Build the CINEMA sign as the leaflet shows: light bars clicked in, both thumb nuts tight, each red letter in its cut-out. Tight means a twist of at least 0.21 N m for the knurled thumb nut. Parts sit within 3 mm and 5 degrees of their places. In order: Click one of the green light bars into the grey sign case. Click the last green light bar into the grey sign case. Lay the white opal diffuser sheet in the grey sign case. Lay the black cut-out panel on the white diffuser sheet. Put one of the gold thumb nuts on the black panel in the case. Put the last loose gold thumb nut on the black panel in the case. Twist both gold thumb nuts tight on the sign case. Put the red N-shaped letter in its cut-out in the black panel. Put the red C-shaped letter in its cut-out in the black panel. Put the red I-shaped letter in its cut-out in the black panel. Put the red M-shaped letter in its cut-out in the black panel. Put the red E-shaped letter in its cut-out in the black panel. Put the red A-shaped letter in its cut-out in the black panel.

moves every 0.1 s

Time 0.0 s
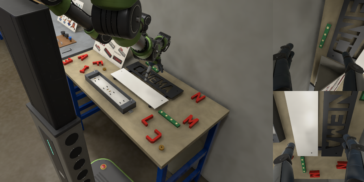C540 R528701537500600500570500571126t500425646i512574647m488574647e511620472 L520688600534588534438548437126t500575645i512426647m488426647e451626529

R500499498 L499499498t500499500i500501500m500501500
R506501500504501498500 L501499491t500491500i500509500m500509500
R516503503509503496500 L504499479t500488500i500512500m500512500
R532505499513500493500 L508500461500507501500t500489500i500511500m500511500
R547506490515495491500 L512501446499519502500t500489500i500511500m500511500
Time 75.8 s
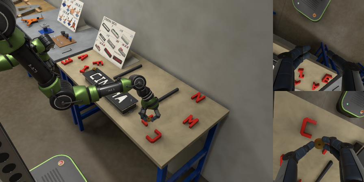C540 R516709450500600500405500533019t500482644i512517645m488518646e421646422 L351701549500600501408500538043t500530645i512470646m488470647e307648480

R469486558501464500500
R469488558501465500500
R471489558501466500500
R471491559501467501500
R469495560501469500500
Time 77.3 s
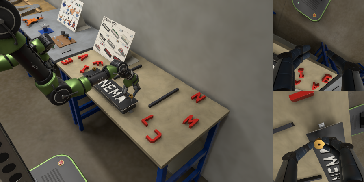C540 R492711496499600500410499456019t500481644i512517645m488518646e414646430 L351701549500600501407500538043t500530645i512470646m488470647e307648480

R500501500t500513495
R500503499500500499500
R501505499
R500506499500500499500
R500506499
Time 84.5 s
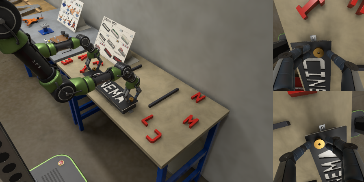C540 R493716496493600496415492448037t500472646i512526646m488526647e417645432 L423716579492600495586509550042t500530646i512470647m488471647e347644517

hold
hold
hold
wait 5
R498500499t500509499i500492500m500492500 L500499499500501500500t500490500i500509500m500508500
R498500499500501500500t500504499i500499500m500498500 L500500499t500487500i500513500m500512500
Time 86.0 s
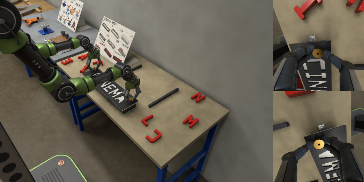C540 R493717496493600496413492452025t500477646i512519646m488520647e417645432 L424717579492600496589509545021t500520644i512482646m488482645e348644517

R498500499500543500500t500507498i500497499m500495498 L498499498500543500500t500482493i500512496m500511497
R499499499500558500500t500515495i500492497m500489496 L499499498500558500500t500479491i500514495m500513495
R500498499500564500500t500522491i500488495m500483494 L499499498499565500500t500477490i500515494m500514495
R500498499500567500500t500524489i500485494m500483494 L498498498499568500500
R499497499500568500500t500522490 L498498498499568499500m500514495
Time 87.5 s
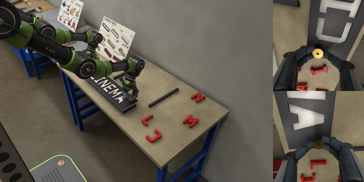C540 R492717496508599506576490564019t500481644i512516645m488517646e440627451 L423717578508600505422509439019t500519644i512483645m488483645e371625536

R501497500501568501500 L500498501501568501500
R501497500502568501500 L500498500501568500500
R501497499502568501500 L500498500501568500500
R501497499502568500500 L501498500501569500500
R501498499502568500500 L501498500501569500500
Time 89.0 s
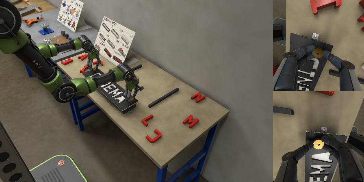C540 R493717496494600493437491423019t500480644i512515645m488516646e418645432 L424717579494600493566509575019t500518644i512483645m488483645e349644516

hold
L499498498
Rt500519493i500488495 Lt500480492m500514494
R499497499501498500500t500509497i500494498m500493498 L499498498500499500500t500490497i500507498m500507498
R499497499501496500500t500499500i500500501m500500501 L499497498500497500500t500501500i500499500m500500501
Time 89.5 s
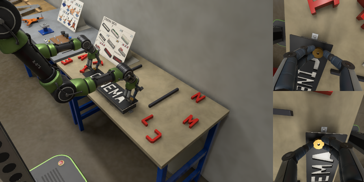C540 R492717496495600494436492423020t500480645i512516646m488517646e418645431 L424717579494600494567509574019t500519644i512483645m488483645e348644516

R499496499500483500500t500498500i500501500m500502500 L499496498500483500500t500501500i500498500m500498500
R499495499499464499500t500497500i500503500m500503500 L498496498500464500500t500502500i500497500m500497500
R499495499500447499500t500497499i500504499m500504499 L498496499500447500500t500502499i500496500m500496499
R499497500500438500500t500495500i500508500m500507500 L499497500500438501500t500504499i500494500m500494500
R499498500500434500500t500495500 L499498501500434501500t500504500i500495501m500494501
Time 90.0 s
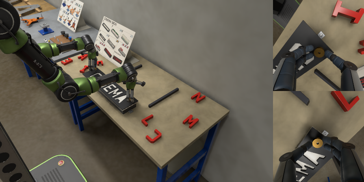C540 R492716495501600491497491400031t500474645i512522646m488522646e422643432 L423716578499600490507510599030t500525644i512477646m488478645e352643517

R500499500500432500500i500506501m500505501 L499499501501432501500t500505501i500496501
R500499500500432501500t500500501 L499499501501432501500t500502501i500497501m500497501
R499499500500432501500 L499499500501432501500
R499499499500432501500m500501500 L499498500500432500500
R498499499500432501500 L498498499500432500500m500499500
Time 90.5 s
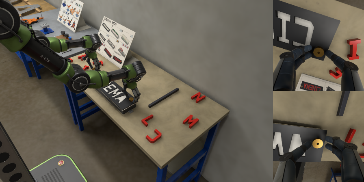C540 R493716496509600496586490449036t500473646i512526646m488526647e433636439 L424716579508600495416509554037t500528645i512474647m488474647e364636524

R498498498499432500500 L498498499499432500500
R498498498499433500500 L498498498499433501500
R498498499499433500500 L499498498499433501500
R498499499498433500500 L498498498499433501500
R498499499498432500500 L499498499499432500500
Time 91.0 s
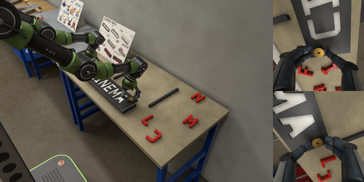C540 R493716496508599506586490550036t500473646i512526647m488526647e440628449 L424716578508600505412509454037t500528645i512474647m488474647e371627533

R498498499498432499500 L499498499499432500500
R498498499499432499500 L498498499499432499500
R499498498499432499500 L498498498500432499500
R499499498499432499500 L499499498500432499500
R499499498499432499500 L499499499500432499500
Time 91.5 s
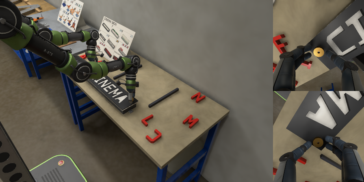C540 R493716496500600510498490599036t500473646i512526647m488526647e434631450 L424716579500600509498509400037t500528645i512474647m488474647e365630535

R499499499499432499500 L500499499500433499500
R500499499499432499500 L500499499500433499500
R500499500499432499500 L500499499500432499500
R500500499500432499500 L500499499500432499500
R499499499500433499500 L500499499500432499500
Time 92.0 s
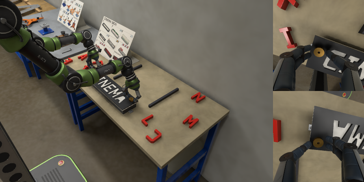C540 R492716496492600504412491547036t500473646i512526647m488526647e423640442 L423716579491600504586509449037t500528645i512474647m488474647e354639527

R499499499501433499500 L500499500501432499500
R500499500501434499500 L500499500501433499500
R500500500501435499500 L500499500501436500500
R501500500501444499500 L500499500501444499500
R501499500502464499500 L501499500502464499500
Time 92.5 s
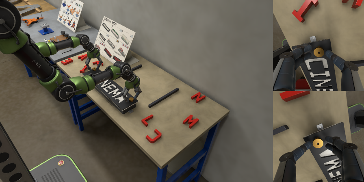C540 R492716496492600495412491454036t500473646i512526647m488526647e418644433 L423716579492600495590509542037t500528645i512474647m488474647e348644518

R501499500502484499500
hold
hold
R499499500500500500500
Rt500506500i500494500m500494500 Lt500495500i500506500m500506500
R498501499t500503500i500499500m500499500 L499501499t500494500i500504500m500505500
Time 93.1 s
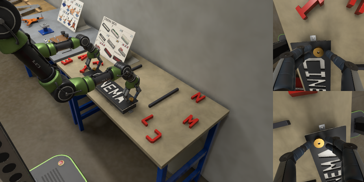C540 R493716496493600496415492447035t500474646i512525647m488525647e417645432 L424716579493600496587509549036t500527645i512475647m488474647e347644517

R498502499500501500500t500508498i500494499m500494499 L499502499500501500500t500493499i500506499m500506499
R498503499500502500500t500504500i500496500m500496500 L500502499t500497500i500504500m500504500
R498502499500502500500t500505500i500495500 L500501499500502500500i500505500m500505500
R498501499500503500500t500498501i500496501m500496501 L499500499500503500500t500502501
R498500499500510500500i500496500m500496500 L499500499500510500500t500499500i500501500m500501500
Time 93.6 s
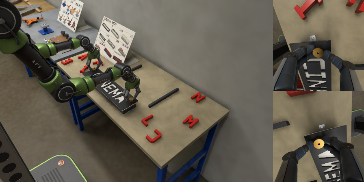C540 R493717496493600496414492449024t500479646i512519647m488520647e417645432 L424717579492600496588509547024t500522645i512481647m488482647e347644517

R498500498500528500500t500508497i500495498m500495498 L499499499500529500500t500490496i500507497m500507497
R499499499500547500500t500518494i500490496m500490496 L499499499500547500500t500480492i500514495m500513495
R499499499500560500500t500524490i500487494m500487494 L499499499499560500500t500477490i500516493m500515494
R499499498500565500500t500522491i500488495m500488495 L499499499499565500500i500516494
R499498498500567500500i500487495 L498498499499567499500i500516494m500515494
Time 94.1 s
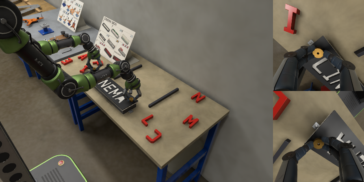C540 R492717496491600502402491516019t500480645i512516646m488516645e419643437 L424717578490599502597510480019t500519644i512483646m488484645e350642522

R498498498500568500500t500519492 L498498499499567499500
R498498499500568500500 L498498499499568499500
R498498499499568500500 L498498499499568500500
R499498499499568501500 L499498500499568500500
R499498499500568501500 L499498500499568500500
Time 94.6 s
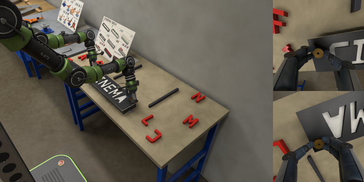C540 R492717496498600509466491593019t500481645i512516646m488516645e429635448 L424717578498600509530509405019t500519644i512483646m488484645e360634532

R499498500500567501500 L499498500499568500500
R499498500500567501500 L499498500500568501500
R499498500501567501500 L498498501500567501500
R499498500501568501500 L499498500500567501500
R499498500501568501500 L499498500500568501500
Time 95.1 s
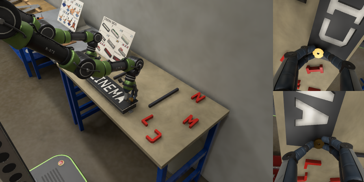C540 R492717496507600507564490576019t500481644i512516646m488517645e439627452 L423717578507600506433509426018t500519644i512484646m488484645e371625537

R500498500501568501500 L499498500501568500500
R500498500502568501500 L499498501501568500500
R500498500502568500500 L499498500502568500500
R500498500502568500500 L500498500502568500500
R500498500502568500500 L500498500502568500500
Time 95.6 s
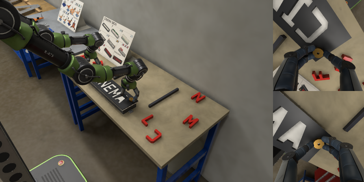C540 R492717496510600497598490482019t500481644i512516646m488517645e438632445 L423717579509599496403510522018t500519644i512484646m488484645e368631529

R501498499502568500500 L500498500502568500500
R501498499502568500500 L500498500502568500500
R500498499502568499500 L500498500502568500500
R500498499502568499500 L500498499502568499500
R500498498501568499500 L500498499501568499500
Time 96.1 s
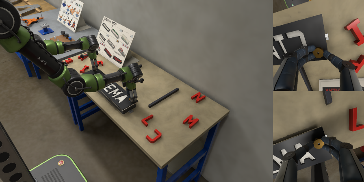C540 R492717496503600491532490406019t500481645i512516646m488516645e427641435 L423717579502599490472510595018t500519644i512484646m488484645e357640520

R500497498501568499500 L500499498501568498500
R500498498501566499500 L500499498501566498500
R500498498501563498500 L499498498501562498500
R500498499502545498500 L499498499501545498500
R499497499501524498500
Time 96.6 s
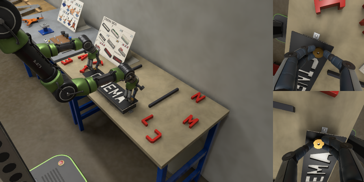C540 R492717496494600493441491420019t500480645i512516646m488516645e419645432 L424717579493599492562510577018t500519644i512484646m488484645e349644516

L499498499501508499500
Lt500480492
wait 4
L498497498
hold
hold
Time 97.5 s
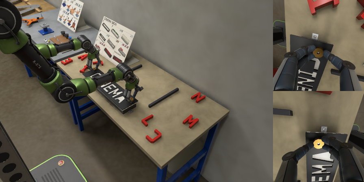C540 R492717496494600493435491424019t500480645i512516646m488516645e418645431 L424717579494600494568509573019t500519644i512484646m488484645e348644516

hold
R499497499500497499500t500512496i500491497m500492497 L498497499500498500500t500488496i500510496m500509497
R499496498500492499500t500502500i500498500m500499500 L498497499500493500500t500498500i500502500m500502500
R498495498500475499500t500499500i500501500m500501500 L498496499500475500500t500501500i500499500m500499500
R498495499500456499500t500498500i500503500m500503500 L498495499500456500500t500502500i500497500m500498500
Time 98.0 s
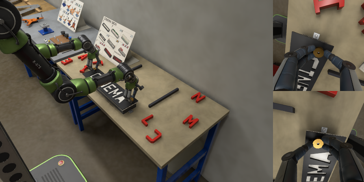C540 R492717496496600492450491414023t500477646i512517646m488517646e418645431 L423717578495600492553509584022t500522645i512483646m488483646e348644516

R499496499500442500500t500498499i500504500m500504500 L498495500500442500500t500502499i500496499m500496499
R500497500500435500500t500497499i500508500m500507500 L498497500500436500500t500504499i500492500m500493500
R500498500501433500500t500496499m500507500 L499499500500433500500t500505500m500493501
R500499501501432500500t500495500i500506500m500506501 L500499500501432501500t500506501i500494501m500494501
R499499501501432500500t500498501 L500498500501432501500t500502501
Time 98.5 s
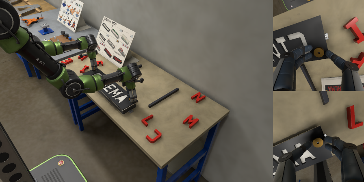C540 R492716496506600492546490412036t500472645i512525646m488525646e427641435 L423716578504600491457510590037t500529645i512475646m488475646e357640519

R500498500500432501500t500500501 L499498499500432501500m500498500
R499498499499432501500 L498498499500432501500
R499498499499433500500m500501500 L498499499499432501500t500499500
R498498499499433500500 L498499499499432501500
R498498499499433500500 L498499499499432500500
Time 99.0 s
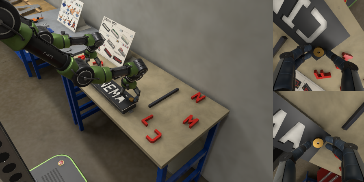C540 R492716496510599501599490497037t500472646i512526646m488526647e437632444 L424716578509600500401509506037t500528645i512474647m488474646e368631528

R498498499499432500500 L498498498499433500500
R499499499499432500500 L498498498499433500500
R499499499499432500500 L498498498499432500500
R499498498498432500500 L499498499499432500500
R499498499499432499500 L499499498499432500500
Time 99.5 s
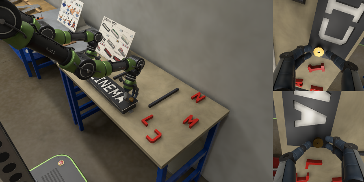C540 R492716496505600509550490586037t500472646i512526646m488526647e439628451 L424716579504600508446509416037t500528645i512474647m488474646e369627535

R499499499499433499500 L499499498499432499500
R499499499499433499500 L499499498499432499500
R499499499499432499500 L499499499500432499500
R499499499499432499500 L499499499500432499500
R500499499500432499500 L499499499500432499500
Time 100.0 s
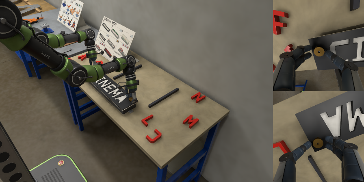C540 R492716496495600508450491586037t500472646i512526646m488526647e429635447 L423716579495600508547509412037t500528645i512474647m488474646e359635532

R500499499500432499500 L500499499500432499500
R500499499500432499500 L500499499500433499500
R499499499500433498500 L500499499501433499500
R499499499501433499500 L500499499501433500500
R500499499501434499500 L500499500501434500500
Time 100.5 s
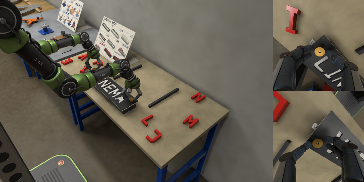C540 R492716496491600499400491499037t500472646i512526646m488526647e419643437 L423716578490599499599510497037t500528645i512474647m488474646e349642522

R500499500501436499500 L501499500501436499500
R501499500501451499500 L501499501502451499500
R501499501502473499500 L501499500502473499500
hold
R499500500501498500500 L499499499501498500500
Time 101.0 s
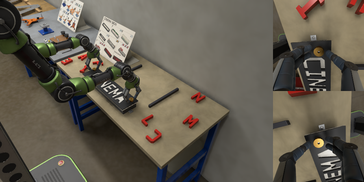C540 R493716496493600496415492447037t500472646i512526646m488526647e417645432 L423716578493600495587509549037t500528645i512474647m488474646e347644517

hold
L499499499500500500500
hold
hold
R499499499
R499499498 L500500500
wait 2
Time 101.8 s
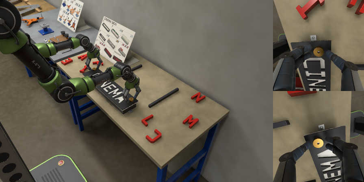C540 R492716496493600496415492447037t500472646i512526646m488526647e417645432 L424716579492600495587509549037t500528645i512474647m488474646e347644517

hold
R500501500t500505500i500496500m500495500 L499501499t500496500i500505500m500504500
R500503500500501500500t500509500i500492500m500492500 L499502500500501500500t500491500i500507500m500507500
R500503500t500507498i500496499m500495499 L499503500t500494499i500505499m500504499
R499502500500502500500t500503500i500498500m500498500 L499502500500502500500t500498500i500503500m500502500
R499501499500503500500t500499500i500496500m500495500 L499501499500503500500i500505500m500504500
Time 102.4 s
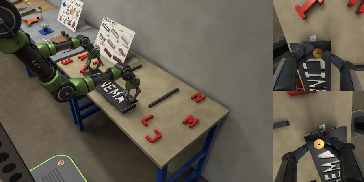C540 R493717496493600496415492448025t500479645i512521646m488521646e417645432 L424717579492600495587509548026t500522645i512480646m488479646e348644517

R499500499500508500500i500497501m500496501 L498500498500507500500i500504501m500503501
R498499498500525500500i500496500m500496500 L498500498500524500500i500504500m500504500
R499499499500543500500t500503499i500499499m500498499 L499500498500543500500t500498500m500501500
R500499499500557500500t500510497i500495498m500494497 L500500499500558500500t500488496i500508497m500507497
R500499499500564500500t500512496i500494498m500493497 L500500499500565499500t500479492i500514494m500513495
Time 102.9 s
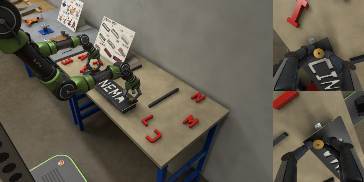C540 R492717496491600500401491491023t500478645i512517646m488518646e418644435 L423717578490600500599510505023t500523645i512484647m488483646e349643520

R500499499500567500500t500512496i500494498m500492497 L500499499499567499500t500476490i500516493m500515494
R499499498500568499500t500514495i500492497m500490496 L499498499499568499500i500516493
R499498498500568499500t500515495i500490497m500488496 L499498499499568499500t500480492
R499498499500568500500t500517494i500488496m500485495 L498498499499568499500
R499498499500568501500t500519492i500487495m500484494 L498498500500567500500
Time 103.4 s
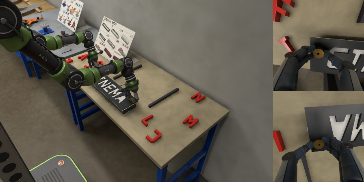C540 R492718496496600508443491582020t500480645i512516645m488517646e426638445 L424718578496600508553509416019t500520644i512485646m488484645e357636530

R499498500500567501500t500521491i500485494m500482493 L498497500500567500500
R499498499500567501500t500520491m500483493 L498497500500568501500
R499498500500567501500t500519492 L498497500500568501500
R499498500500568501500 L498497500500568501500
R499498500500568501500 L498497500500568501500
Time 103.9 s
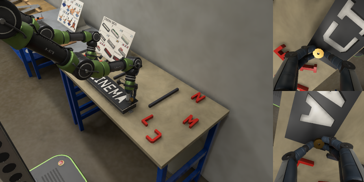C540 R492718496505600508543491590019t500480644i512516645m488517646e438628452 L424718578505600507453509412019t500520644i512485646m488484645e369627537

R500498500501568501500 L498497501501568501500
R500498500501568500500 L499497501501568501500
R500498500502568500500 L499497501501568500500
R500498500502568500500 L499498500501567500500
R500498500502568500500 L499498500501567500500
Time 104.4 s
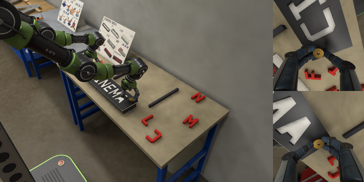C540 R492718496510600500599490507019t500480644i512516645m488516646e440629447 L423718578510600499400510497019t500520644i512485646m488484645e371628531

R500498500502568500500 L499498500502568500500
R500498499502568499500 L499497500502568500500
R500498499502568499500 L499497500501568500500
R501498499502569499500 L499498500501567500500
R501498499502569499500 L499498500501567499500
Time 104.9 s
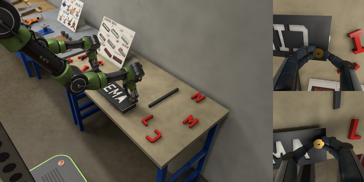C540 R492718496505600491555490417019t500480644i512516645m488516646e430639437 L423718579504600491449510586019t500520644i512484646m488484645e360638521

R501498499502569499500m500485494 L499498499501567499500
R500498498502568499500 L499498499501567499500
R500498498501566498500 L499498499501566499500t500482493
R500498498501564498500 L499498499500564499500i500515494
R500498499501549498500 L499497500501549499500
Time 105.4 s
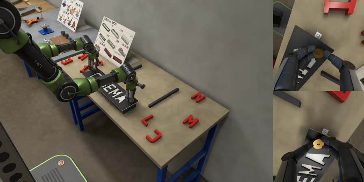C540 R492718496495599491456490411019t500479644i512515645m488515646e420644432 L424718579495599491548510587019t500520644i512484646m488484646e350644516

R500498499502528498500 L499498500501527499500
hold
L499498499499502499500
hold
hold
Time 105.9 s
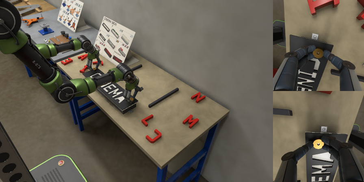C540 R492718496494600494435492424019t500479644i512515645m488515646e418645431 L424718579494600494568509573019t500520644i512484646m488484646e348644516

Rt500519493i500487495m500487495 L499497499500499500500t500485495i500513495m500512496
R500497499500498499500t500509497i500494498m500494498 L499497499500498500500t500493498i500506498m500506498
R500496499500493499500t500499500i500500501m500500501 L499496499500493500500t500501500i500499500m500501500
R499495499499475500500t500498500i500502500m500501500 L499496499500475500500t500501500i500498500m500499500
R499494499499456500500t500497500i500503500m500502500 L498495499500456501500t500502500i500497500m500497500
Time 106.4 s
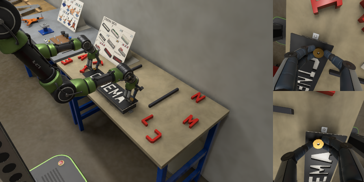C540 R492717496496600493444491418023t500477645i512517646m488517647e418645431 L423717579495600493559509580023t500522645i512483646m488482646e348644516

R499495499500442500500t500497500i500504499m500504499 L498496500500442501500t500503500i500496500m500496500
R499497500501436500500t500495500i500507500m500508500 L498497500500436500500t500505500i500492500m500493500
R500498501501433500500t500495500i500507500m500508500 L499499500500433500500t500506500
R499499501500432500500t500497501i500506501 L499499500501432501500t500503500m500495500
R499499501500432500500t500500501 L499500499500432501500
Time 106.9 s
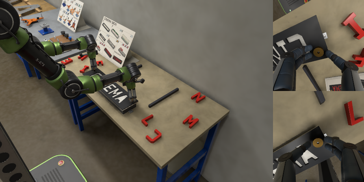C540 R492716496505600492537491407037t500471645i512524646m488525646e427641435 L423716579504600491467510594036t500528645i512475646m488475646e357640519

R499499500500432501500 L498500499500432501500
R499498499500433501500 L498499499500432501500i500499500
R498498498499433501500i500501500 L498498499499432501500
R498498498499432500500m500501500 L498498499499433501500
R498498498499432500500 L498499498499433501500
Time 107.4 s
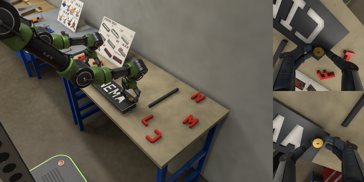C540 R493716496510600500599490487037t500472646i512526646m488526646e438632444 L424716579510600499402510516037t500528645i512474646m488474646e368631529

R498498499499432500500 L498499498499433501500
R499498499498433500500 L498498498499432500500
R499498499498432499500 L498498498499432500500
R499499498499432499500 L498499499499432500500
R499499499499432499500 L499499498499432500500
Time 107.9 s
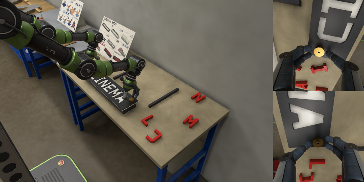C540 R493716496506599508560490580037t500472646i512526646m488527646e438628451 L424716579505600507437509423037t500528645i512474646m488474646e370626536

R499499499499433499500 L499499498499432499500
R499499499499432499500 L499499498499432499500
R499498499499432499500 L500499499500432499500
R500499499499432499500 L500499499500432499500
R500499498499432499500 L500499498500432499500
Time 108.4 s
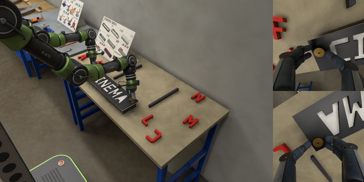C540 R492716496496600509460490591037t500472646i512526646m488527646e429635447 L424716579496600508537509408037t500528645i512474646m488474646e360634532

R500500499499432499500 L499499498500432499500
R499499499500432499500 L499499499500433499500
R499499499501433499500 L499499500501433500500
R500499499501433499500 L500499500501433500500
R500499500501434499500 L500499499501434500500
